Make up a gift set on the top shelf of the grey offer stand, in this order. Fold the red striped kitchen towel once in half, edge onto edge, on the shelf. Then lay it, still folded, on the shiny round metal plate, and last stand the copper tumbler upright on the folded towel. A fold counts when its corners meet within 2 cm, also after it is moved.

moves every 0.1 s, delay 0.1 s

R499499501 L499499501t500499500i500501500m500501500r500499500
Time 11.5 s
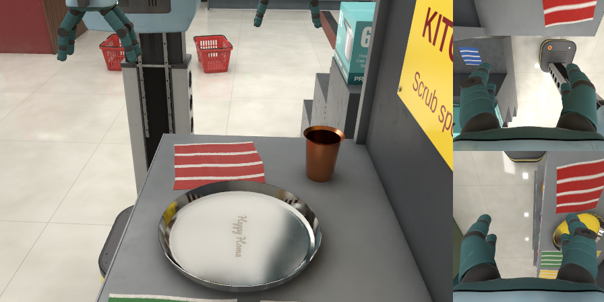C530 R440561456500600500600500494112t519434631i519566631m481566631r481434631e381497505 L533558505500600500400500506112t519566631i519434631m481434631r481566631e558513577

R485499506 L496502498t500488500i500512500m500512500r500488500
R464500513 L492507493i500512500m500512500
R445500519 L486513487t500489500i500511500m500511500r500489500
R435500523 L481517482t500489500i500511500m500511500r500489500
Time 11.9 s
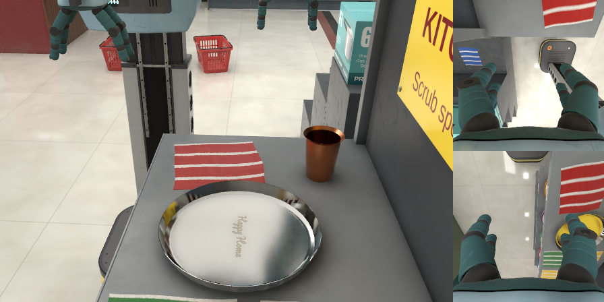C530 R434561458500600500600500494112t519434631i519566631m481566631r481434631e377496506 L532559503500600501400500506095t519555631i519444631m481444631r481556631e558513575

R431499524 L478520479t500489500i500511500m500511500r500489500
R432499525 L478523476t500489500i500511500m500511500r500489500
R433500525 L478524475t500489500i500511500m500511500r500489500
R433500525 L477524475t500489500i500511500m500511500r500489500
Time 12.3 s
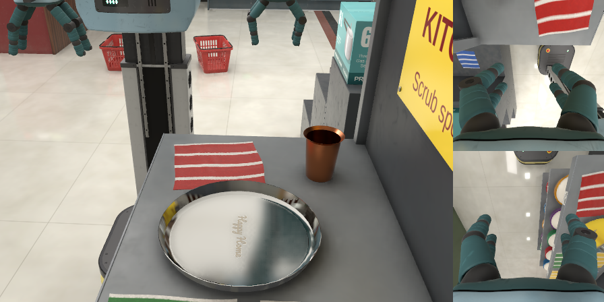C530 R411561465501600499600499494112t519434631i519566631m481566631r481434631e357492514 L525566496500600501400500506070t519542631i519456631m481456631r481544631e562515564

R446500520 L481519480t500489500i500511500m500511500r500489500
R467500513 Lt500488500i500512500m500512500r500488500
L495504496t500488500i500512500m500512500r500488500
L499501500t500494500i500511500m500511500r500489500
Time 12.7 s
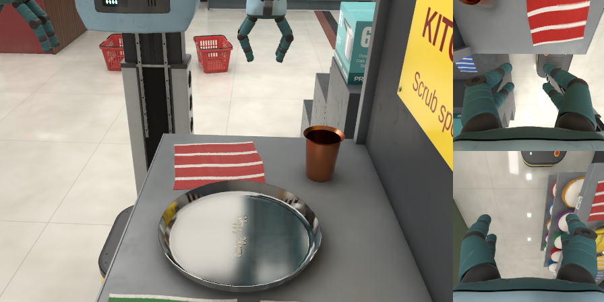C530 R395561471501600500600499494112t519434631i519566631m481566631r481434631e341494524 L520572489500600501400500506043t519528632i519469632m481469632r481531632e566525550

Lt500496499i500506499m500506499r500494499
Lt500495498i500506498m500506498r500494498
Lt500499500i500502500m500502500r500498500
Li500501500m500501500r500499500
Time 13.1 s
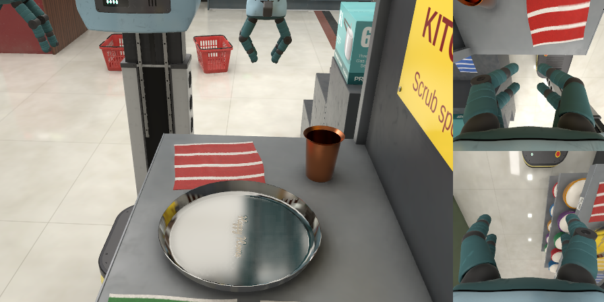C530 R395561471500600500600500494112t519434631i519566631m481566631r481434631e341494524 L520573489500600500400500506027t519521630i519478631m481478631r481522631e566525550

R498499501 L499499502
R498499502 L499498502
R498499502
L499499502
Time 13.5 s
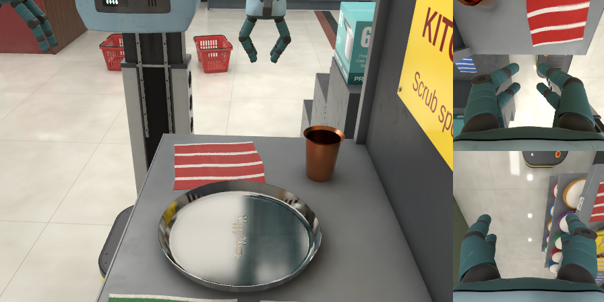C530 R394561471500600500600500494112t519434631i519566631m481566631r481434631e340494524 L520572489500600500400500506028t519522631i519478631m481478631r481522631e566525550

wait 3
L499500501
L498503498500498502500
L496508492500496505500e502515492
L492514485500494508500e502523486
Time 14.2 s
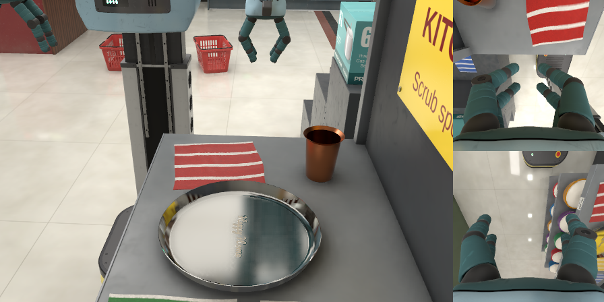C530 R394561471500600500600500494112t519434631i519566631m481566631r481434631e340494525 L519573489499600500400499506028t519522631i519478631m481478631r481522631e566525550

L487520479500492510500e502530479
L481527473501492510500e498536471
Re500500499 L473531469502492509500e494535463
L466534466502494507500e490531456
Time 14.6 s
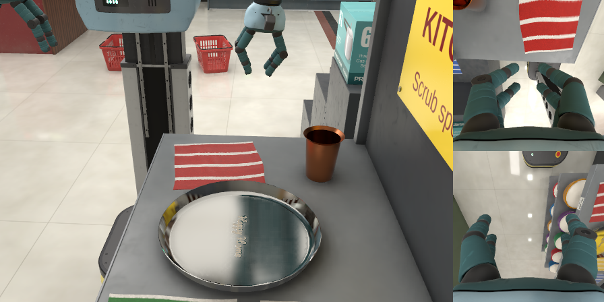C530 R394561471500600500600500494112t519434631i519566631m481566631r481434631e340494525 L516579482489599501401489497028t519522631i519478631m481478631r481522631e566535543

L461534465502496502500e484523449
L460533467501498497500e479513446
Re502498501 L463530469500500493500e477503448
L470526473498501490500e477495455
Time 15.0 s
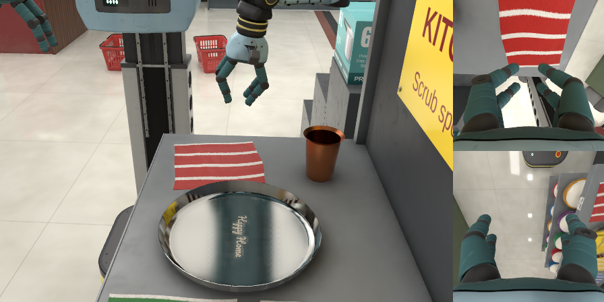C530 R394561471500600500600500494112t519434631i519566631m481566631r481434631e340494525 L504591471484599504402484491028t519522631i519478631m481478631r481522631e561544527

L478520477497501489500e477492461
L486514481496500489500e481489470
L492509487496500491500e486490479
L497504493
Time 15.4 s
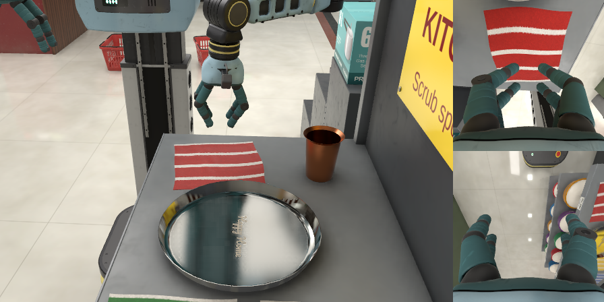C530 R394561471500600500600500494112t519434631i519566631m481566631r481434631e341494525 L495599462495600502400496492028t519522631i519478631m481478631r481522631e554542513

hold
hold
hold
hold
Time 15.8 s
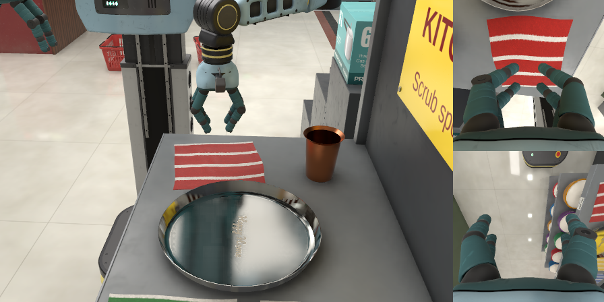C530 R394561471500600500600500494112t519434631i519566631m481566631r481434631e341494525 L495600460500600500400500492028t519522631i519478631m481478631r481522631e552540511

hold
L501518500
L502536499
L503549498
L503549498
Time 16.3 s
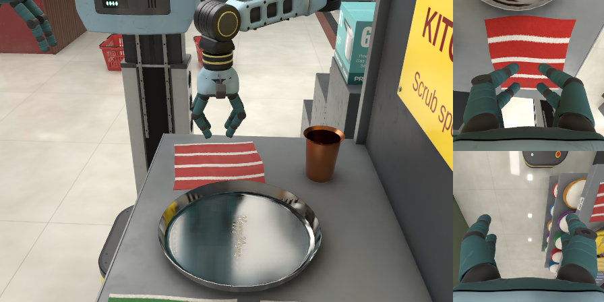C530 R394561471500600500600500494112t519434631i519566631m481566631r481434631e341495525 L495605459500600500400500492028t519522631i519478631m481478631r481522631e552542510

L502539499
L501527501
L500517501
L500511502
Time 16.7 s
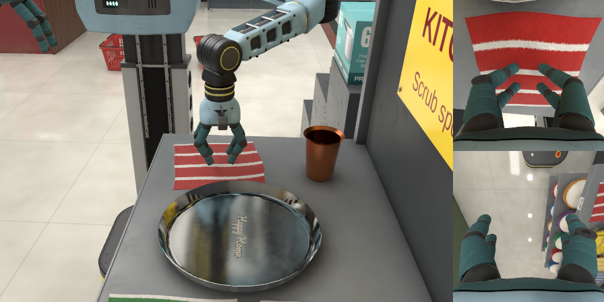C530 R394561471500600500600500494112t519434631i519566631m481566631r481434631e341495525 L496619458500600500400500492028t519522631i519478631m481478631r481522631e550547509

L500506501
hold
hold
hold
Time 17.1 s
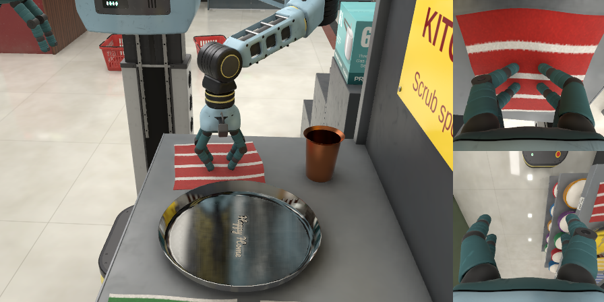C530 R394561471500600500600500494112t519434631i519566631m481566631r481434631e341495525 L496622459500600500400500492028t519522631i519478631m481478631r481522631e550548509

L499501501
L499502501
hold
L500502501
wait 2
Lt500486500i500509501m500509501r500491501
hold
Li500510501m500510501r500490501
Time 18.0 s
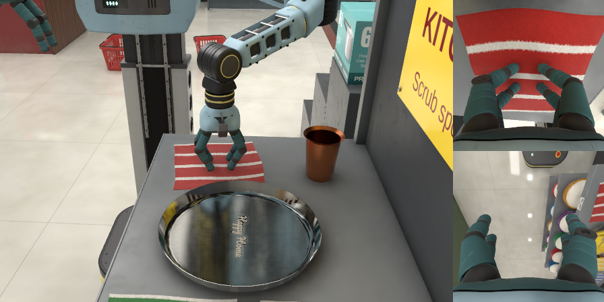C530 R394561471500600500600500494112t519434631i519566631m481566631r481434631e341495525 L496622459500600500400500492024t519519631i519479631m481479631r481520631e550548509

Li500509500m500509500r500492500
Lt500499500
hold
hold
